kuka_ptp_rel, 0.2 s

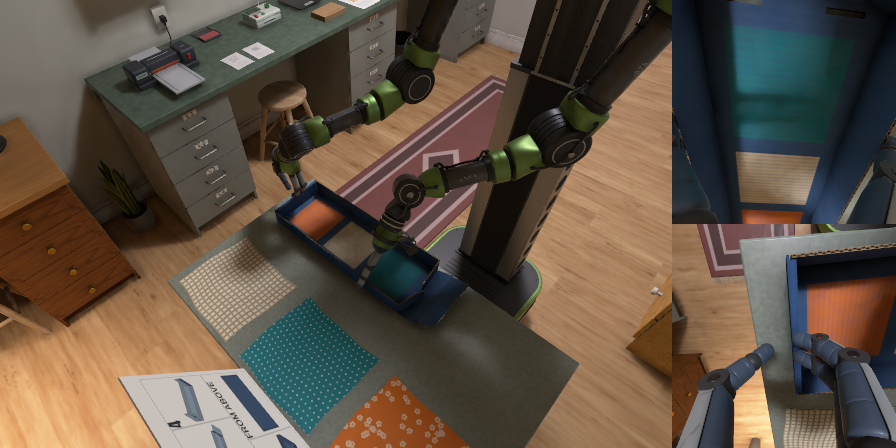R joints 17 16 69 -39 -74 -103, 539 -434 71, -1 0 -100, -5 100 0, 20, tips 0 -20 146, 12 18 146, -12 18 146. L joints -38 16 63 -33 -50 -124, 523 -61 29, 1 -1 -100, 100 5 1, 126, tips 0 104 126, 12 -103 128, -12 -103 128. Torso joints 788. Base. Camera 1009 341 950, -41 -50 -77, -72 69 -7

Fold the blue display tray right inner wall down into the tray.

R: PTP_REL {A1 0.02, A2 -0.03, A3 -0.17, A4 -0.03, A5 0.17, A6 0.12}
R: GRIP(20.8)
